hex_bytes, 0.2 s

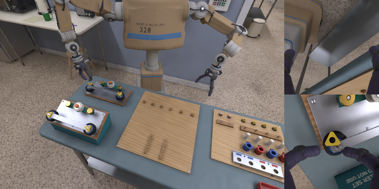R -366 679 804, 22 96 -19, 76 -29 -58, 35, tips 0 -26 130, 0 25 131. L 432 737 801, -24 97 -9, 37 0 -93, 126, tips 0 75 146, 0 -74 147. Base. Camera 1653, 0 71 70, 100 0 0

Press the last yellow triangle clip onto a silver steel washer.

82380C81689875C6C3BA1800800800800800800805802801800800800000800800800800800800800800800
